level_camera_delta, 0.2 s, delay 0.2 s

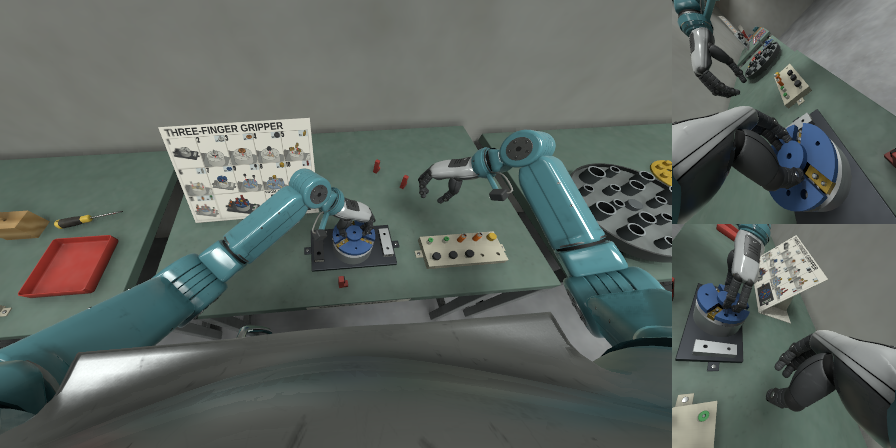R 267 480 391, 0 100 0, -82 0 58, 29, tips 15 25 125, 24 69 126, 6 69 126. L 51 547 315, 0 100 0, -97 0 -24, 39, tips 16 -19 124, 25 -73 126, 5 -74 124. Base. Camera 651, 0 85 53, 100 0 0

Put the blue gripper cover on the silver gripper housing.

R500500500500500500501t500500500i500500500m500500500 L497501499500500500485t503469491i497519495m500512496 B500500500
